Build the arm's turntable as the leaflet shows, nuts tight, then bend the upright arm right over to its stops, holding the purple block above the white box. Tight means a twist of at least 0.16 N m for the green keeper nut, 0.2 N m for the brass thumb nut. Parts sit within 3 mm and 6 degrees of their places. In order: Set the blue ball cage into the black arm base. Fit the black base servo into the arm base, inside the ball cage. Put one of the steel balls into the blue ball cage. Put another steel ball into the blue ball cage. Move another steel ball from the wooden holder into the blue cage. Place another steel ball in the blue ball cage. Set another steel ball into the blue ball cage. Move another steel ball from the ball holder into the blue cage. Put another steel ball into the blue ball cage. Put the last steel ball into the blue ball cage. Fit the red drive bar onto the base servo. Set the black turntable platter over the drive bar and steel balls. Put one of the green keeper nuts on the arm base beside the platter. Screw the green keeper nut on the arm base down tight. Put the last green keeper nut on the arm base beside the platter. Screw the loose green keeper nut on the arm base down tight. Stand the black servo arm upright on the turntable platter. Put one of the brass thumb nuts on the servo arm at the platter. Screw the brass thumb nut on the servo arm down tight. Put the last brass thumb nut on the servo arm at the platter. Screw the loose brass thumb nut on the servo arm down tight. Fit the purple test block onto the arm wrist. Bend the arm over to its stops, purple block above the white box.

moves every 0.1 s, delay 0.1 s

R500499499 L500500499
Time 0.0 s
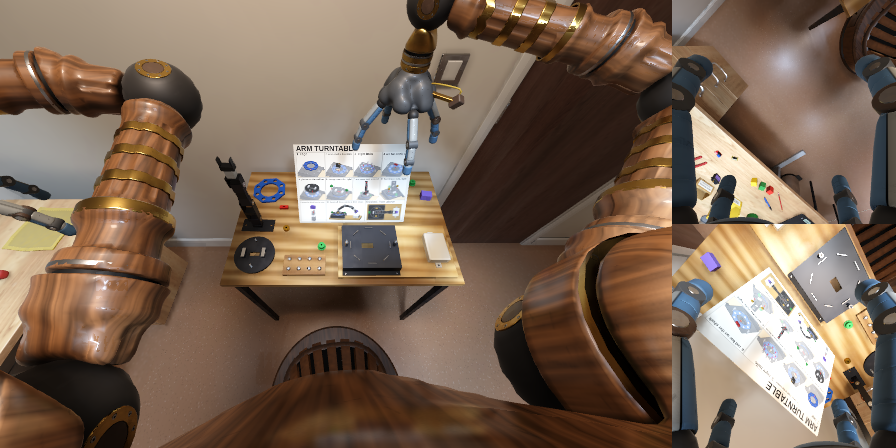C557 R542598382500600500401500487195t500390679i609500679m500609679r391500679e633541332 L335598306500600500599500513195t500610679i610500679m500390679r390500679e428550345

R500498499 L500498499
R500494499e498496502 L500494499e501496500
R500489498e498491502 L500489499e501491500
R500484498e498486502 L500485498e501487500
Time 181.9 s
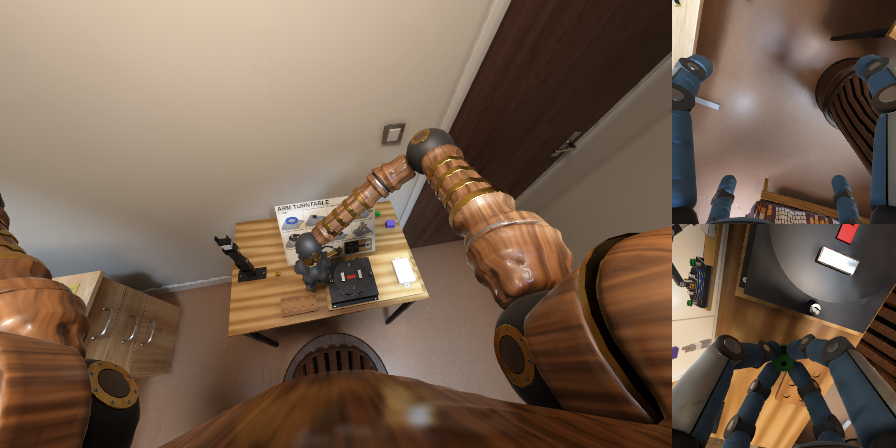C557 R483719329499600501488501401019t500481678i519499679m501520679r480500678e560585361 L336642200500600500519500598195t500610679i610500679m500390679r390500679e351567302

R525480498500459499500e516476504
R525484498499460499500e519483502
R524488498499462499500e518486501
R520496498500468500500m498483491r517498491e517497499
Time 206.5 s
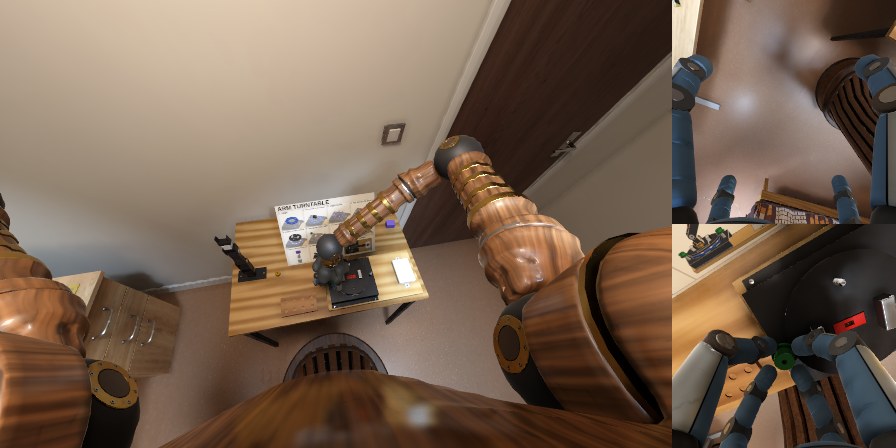C557 R497722328500600500552500415031t500475679i526500679m500525679r474500678e576592358 L336642200500600500519500598195t500610679i610500679m500390679r390500679e351567302

R501499499
hold
Rt500503500i498500500m500498500r502500500
R501500499500501501500t500505500i496500500m500496500r504500500
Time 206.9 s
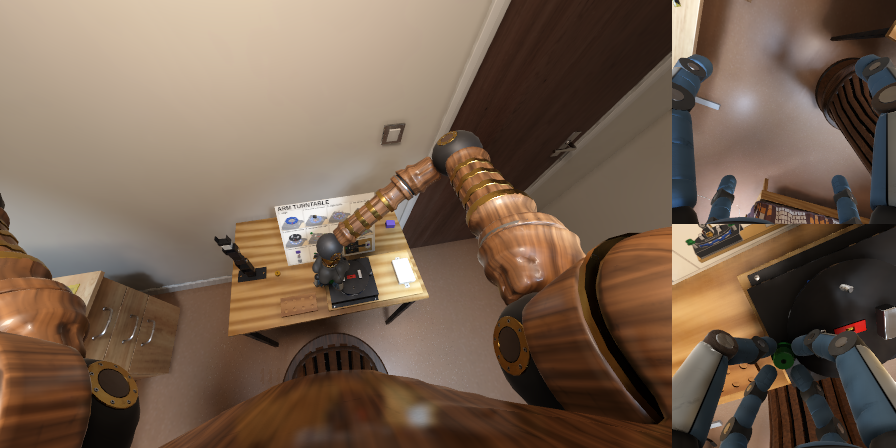C557 R497722328500600500557499418031t500475679i526500679m500525679r475500678e575591358 L336642200500600500519500598195t500610679i610500679m500390679r390500679e351567302

R501500499501504501500t500505500i496500500m500496500
R501500499501508500500i495500500m500495500r504500500
R501499499500513500500t500501499i498500499m500498499r501500499
R501500499500521500500t500505497i493500496m500493496r506500496
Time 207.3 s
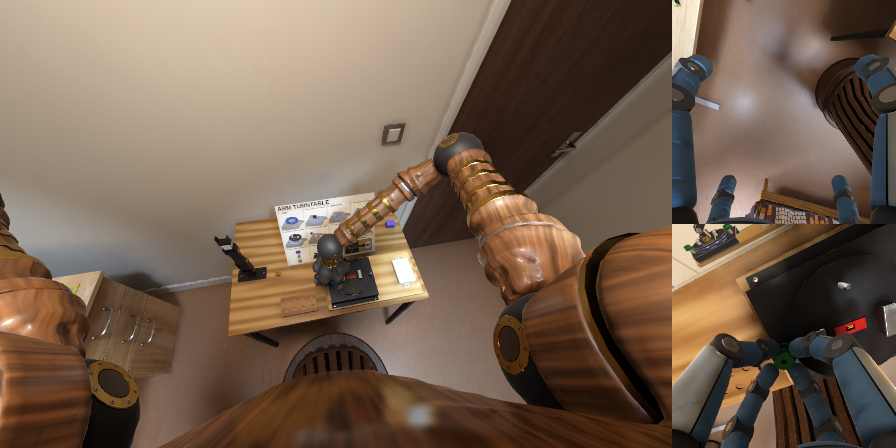C557 R497722328500600500551500414023t500479679i522500679m500521679r478500678e577592358 L336642200500600500519500598195t500610679i610500679m500390679r390500679e351567302

R501500499500530500500t500509495i488500493m500488493r511500494
R501499499500540500500t500508496i490501494m499490494r510500495
R501499499500548500500t500509496i489501494m499489494r510500495
R501499499500551501500t500510495i487501493m499487493r512500494
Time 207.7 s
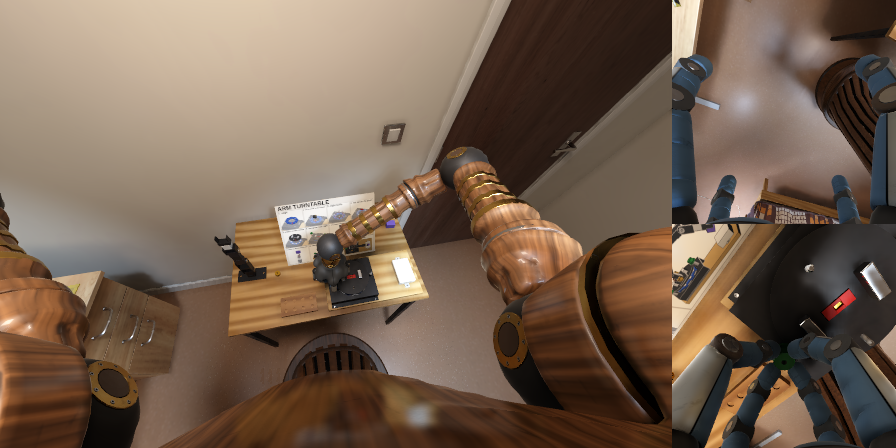C557 R497722328500600500500500400020t500481678i520499677m500520677r481500677e587605351 L336642200500600500519500598195t500610679i610500679m500390679r390500679e351567301

R501499498500552501500t500510494m499486492r513499493e521535477
R501499498500552500500
R501499498500552500500
R501499498500552500500
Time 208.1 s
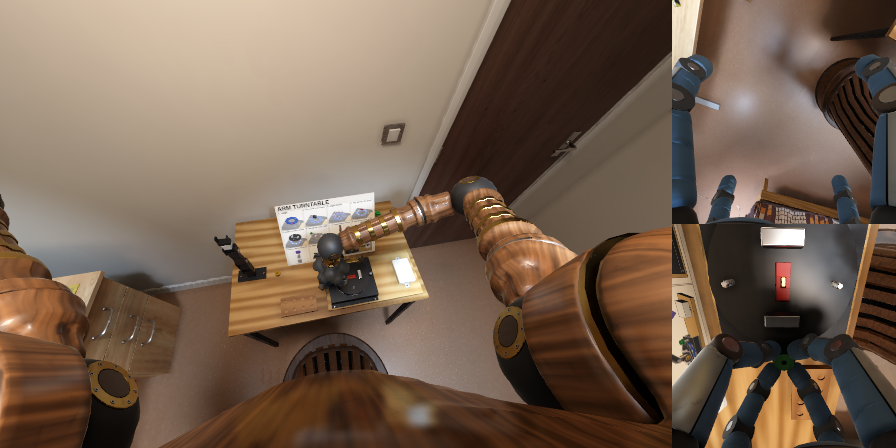C557 R497723328500600500428499430019t500481678i519500677m500519677r481500677e596621340 L336642200500600500519500598195t500610679i610500679m500390679r390500679e350567301

R501499498500552500500
R501498498500552500500
R501498498500551499500
R500499498500551499500
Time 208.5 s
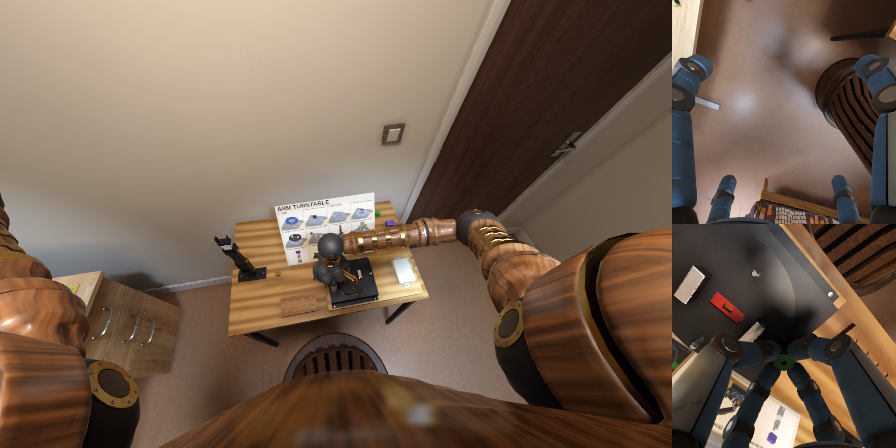C557 R497723328499600499400499493019t500481677i519500677m500520677r481500677e600634328 L336642200500600500519500598195t500610679i610500679m500390679r390500679e350567301

R500499499501552500500
R501498498501552500500
R501498498500552500500
R501499499500552500500e488531459
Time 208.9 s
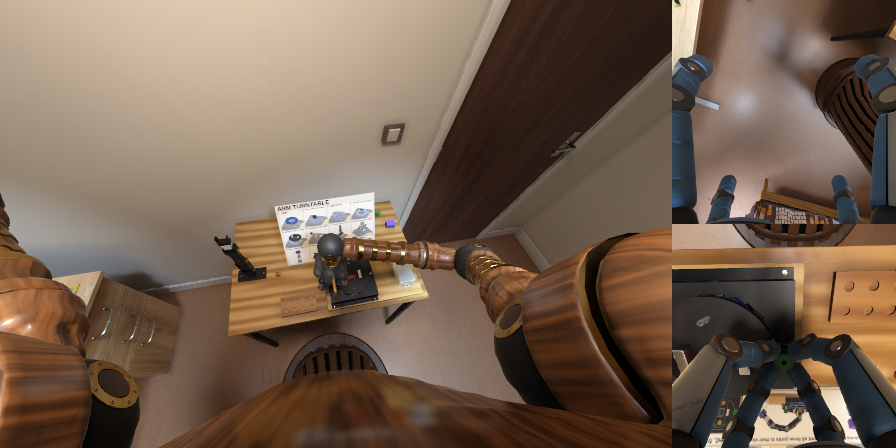C557 R497723328500600500432500573019t500481677i519500677m500520677r481500677e599653305 L336642200500600500519500598195t500610679i610500679m500390679r390500679e350567302

R501498499501552500500
R501498499501551499500
R501499499500551499500
R501498499500552500500
